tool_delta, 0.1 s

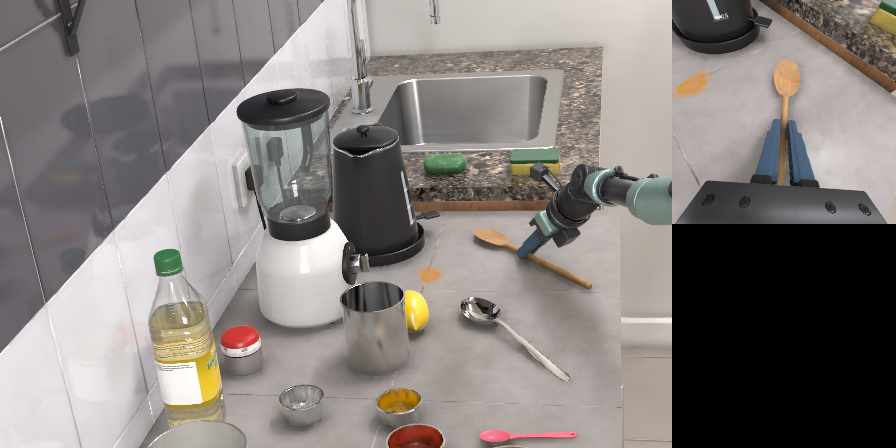R 242 888 1780, -37 72 59, 85 0 53, 10. Camera 906, -4 41 91, 99 11 0

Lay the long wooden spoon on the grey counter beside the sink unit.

R509500489500500500490
